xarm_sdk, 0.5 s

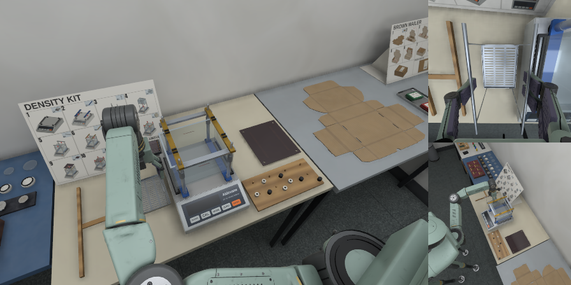R 749 183 934, 0 0 -100, -25 -97 0, 83. Base. Camera 325 251 1542, 50 -41 -76, -62 -79 1
arm.set_servo_cartesian([749.2, 183.3, 934.4, 180.0, -0.2, -14.7])
arm.set_gripper_position(586)
base.move(0.0, 0.0, 0.0)

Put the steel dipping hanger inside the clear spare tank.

arm.set_servo_cartesian([757.1, 201.3, 1010.9, 179.9, -0.2, -6.7])
arm.set_gripper_position(520)
